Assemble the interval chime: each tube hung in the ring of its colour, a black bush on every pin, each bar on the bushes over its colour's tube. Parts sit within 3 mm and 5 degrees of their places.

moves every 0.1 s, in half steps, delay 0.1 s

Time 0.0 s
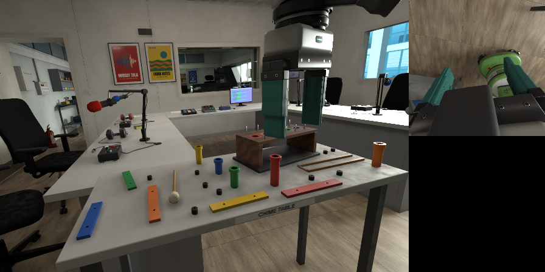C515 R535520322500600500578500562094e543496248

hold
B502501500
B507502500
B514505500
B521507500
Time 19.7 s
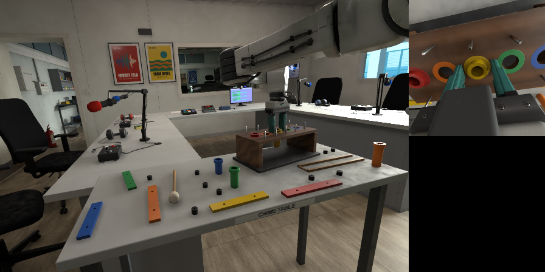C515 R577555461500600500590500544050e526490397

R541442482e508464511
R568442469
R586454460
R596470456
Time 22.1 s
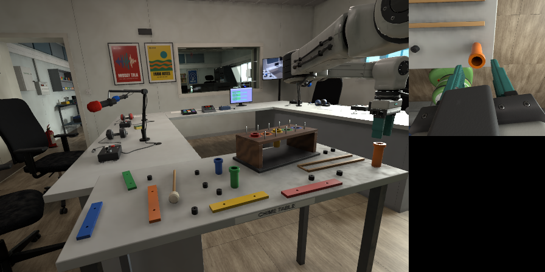C515 R659557425500600500590500544050e577492415

R500532500
R500530500
R500520500500500500460
R500514500500500500460
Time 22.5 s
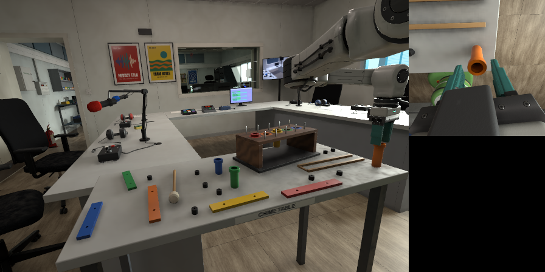C515 R659563425500600500590500544050e577496415

R500510500500500500460
hold
R500500500500500500460
R500500500500500500461
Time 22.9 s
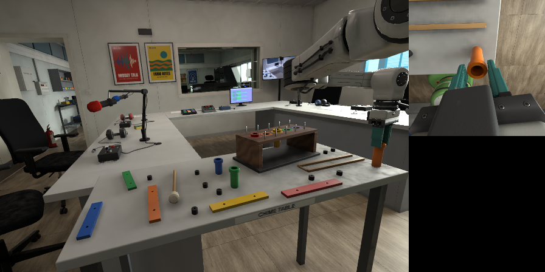C515 R659565425500600500590500544036e578497414

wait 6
R500502500
hold
hold
R496480501e494484503
R488458502e487472504
R471434509e468464504
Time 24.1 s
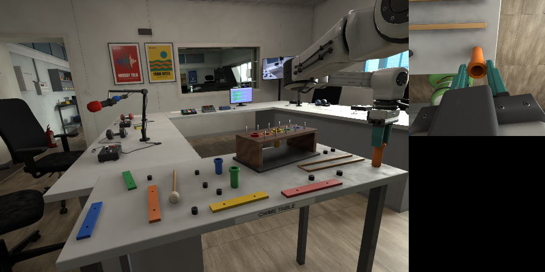C515 R658562426500600500590500544035e576494415

R454424515e454458502
R437422520e439456499
R423430522e428464493
R415440526e423466488
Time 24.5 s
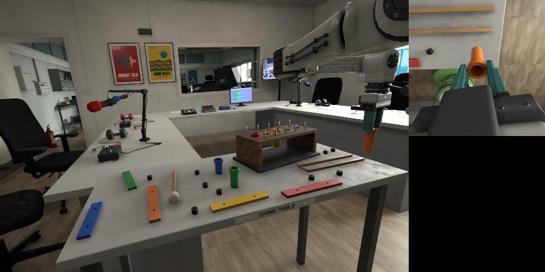C515 R647547429500600500590500544035e563486414

R412448528
R408452529
R406456529
R406460529e426474471
